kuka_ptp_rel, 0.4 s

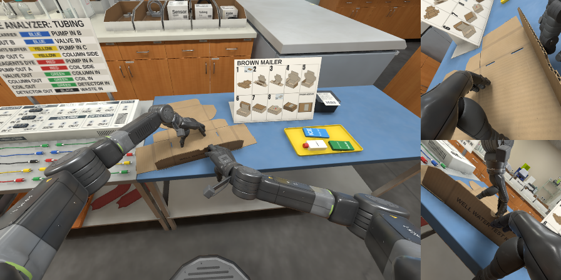R joints 41 35 -72 116 -3 -58 63, 458 -35 841, 36 14 -92, 85 36 39, 96, tips 15 -12 123, 21 102 125, 4 110 124, -13 107 122, -28 104 102. L joints 66 14 -69 48 84 -49 -35, 624 47 815, 2 -2 -100, -55 84 -3, 96, tips 15 12 122, 21 -106 124, 4 -107 125, -12 -107 122, -28 -104 102. Torso joints 307. Base. Head -3 46. Camera 85 -5 1398, 67 -3 -74, -5 -100 0

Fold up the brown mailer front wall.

R: PTP_REL {A1 -0.85, A2 0.95, A3 0.17, A4 2.03, A5 -0.53, A6 -0.80, A7 0.27}
R: SET_middle({middle_x 0.0, middle_y -2.0, middle_z 1.1})
L: GRIP(87.9)
L: SET_middle({middle_x 0.2, middle_y 0.8, middle_z 0.9})
